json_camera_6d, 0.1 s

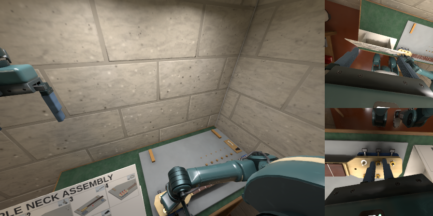R 48 405 453, -2 85 53, -81 30 -51, 21. L -315 32 254, 0 85 53, 93 -20 32, 110. Base. Head -22 32. Camera 650, 0 -85 -53
{"right": {"position": [0.048, 0.405, 0.453], "rotation": [0.587, 0.440, -0.680, -0.809, 0.297, -0.507], "gripper": 0.021}, "left": {"position": [-0.315, 0.032, 0.254], "rotation": [-0.374, -0.492, 0.786, 0.927, -0.198, 0.317], "gripper": 0.110}, "base": [0.000, 0.000, 0.000], "head": [-0.383, 0.560]}

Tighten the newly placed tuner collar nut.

{"right": {"position": [0.049, 0.405, 0.453], "rotation": [0.906, 0.239, -0.349, -0.423, 0.472, -0.774], "gripper": 0.021}, "left": {"position": [-0.315, 0.032, 0.254], "rotation": [-0.374, -0.493, 0.786, 0.927, -0.199, 0.317], "gripper": 0.110}, "base": [0.000, 0.000, 0.000], "head": [-0.383, 0.560]}
